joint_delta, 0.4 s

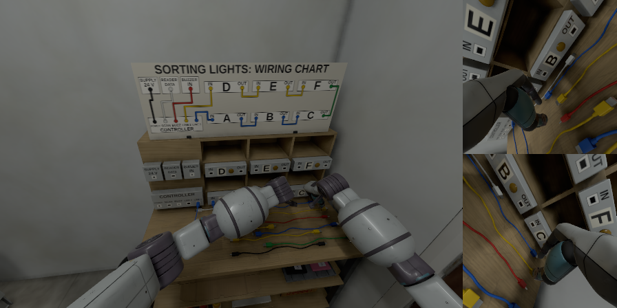R joints 42 40 -23 94 20 -70 -2, 785 -429 76, 11 -45 -89, 97 25 -1, 14, tips 21 34 153, 23 82 155, 9 54 93. L joints 66 2 -65 78 3 -105 49, 746 -82 69, -6 47 -88, -99 -11 1, 14, tips 21 -34 153, 23 -82 155, 9 -54 92. Torso joints 539. Base. Head 0 29. Camera 157 0 694, 88 0 -48, 0 -100 0

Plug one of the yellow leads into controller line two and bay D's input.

R510489506433467523521499t500500500i500500500m500500500 L507460488435496529514499t500500500i500500500m500500500 B500500500
